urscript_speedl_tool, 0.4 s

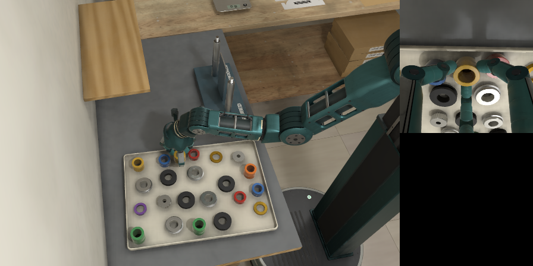R -51 1091 651, 0 100 0, 94 0 -35, 35, tips 0 -25 152, 22 13 152, -23 13 152. Base. Camera 1124, 1 83 56, 100 -2 0

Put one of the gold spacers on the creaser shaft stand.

speedl(in_tool([0.000, -0.001, -0.089, 0.00, 0.00, 0.00]), a=5)
rq_move(220)
set_thumb([0.000, 0.000, 0.000])
set_index([0.000, 0.000, 0.000])
set_middle([0.000, 0.000, 0.000])
set_base([0.000, 0.000, 0.000])
